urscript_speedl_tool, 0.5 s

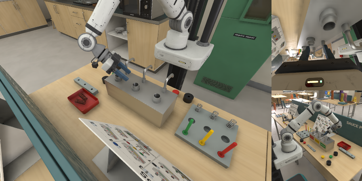R -51 367 489, 71 70 -11, 16 0 99, 48. Base. Camera 556, -1 70 72, 100 2 0

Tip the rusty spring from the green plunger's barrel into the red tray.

speedl(in_tool([0.063, 0.055, -0.066, 0.01, -0.51, -0.01]), a=5)
rq_move(143)
set_base([0.000, 0.000, 0.000])
